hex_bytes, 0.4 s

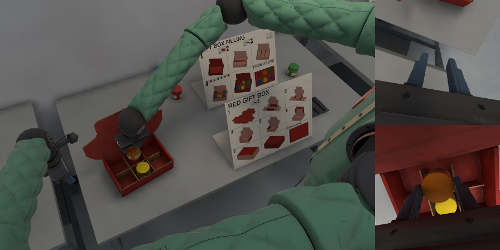R -180 955 615, -12 98 17, 82 0 57, 52. L -354 859 439, 11 99 8, 57 0 -82, 32. Base. Camera 1076, 3 80 61, 100 -4 0

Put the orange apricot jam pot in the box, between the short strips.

7D78039038008008009F5800800800800800800B49800800800
